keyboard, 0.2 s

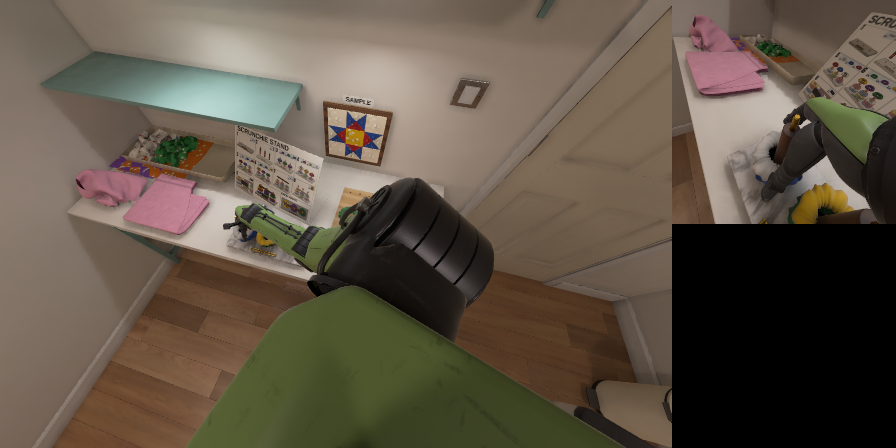R -374 777 436, -33 93 -14, -38 0 92, 96, tips 15 -12 123, 24 106 124, 6 106 125, -10 40 66. Base. Head -58 60. Camera 1613, 0 87 50, 100 0 0

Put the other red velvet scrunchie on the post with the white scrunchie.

> d1 f8 w1
